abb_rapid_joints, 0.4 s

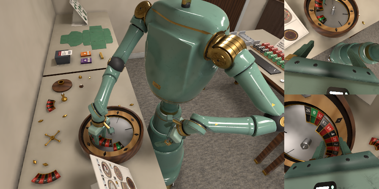R joints 44 0 -56 56 60 -94 -41, 493 -22 934, 11 4 -99, 91 39 12, 45. L joints -18 58 -20 132 72 -55 -13, 267 195 1026, 27 -58 -77, -90 -43 0, 110. Torso joints 528. Base. Camera 669 512 1754, -47 -56 -68, -78 62 3
T_ROB_R: MoveAbsJ [44.1,-0.3,-55.9,55.9,59.5,-93.7,-40.9], vmax, fine, tool0;
T_ROB_R: g_MoveTo 45.4;
T_ROB_L: MoveAbsJ [-18.2,58.3,-19.8,132.0,72.3,-55.4,-12.6], vmax, fine, tool0;
T_ROB_L: g_MoveTo 110.0;
Set_torso [527.8];
Set_base [0.0,0.0,0.0];

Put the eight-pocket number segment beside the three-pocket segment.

T_ROB_R: MoveAbsJ [43.9,-1.9,-56.8,51.1,57.3,-88.2,-43.8], vmax, fine, tool0;
T_ROB_R: g_MoveTo 35.4;
T_ROB_L: MoveAbsJ [-18.3,58.3,-19.7,132.0,72.4,-55.4,-12.7], vmax, fine, tool0;
Set_base [0.0,-0.2,0.0];
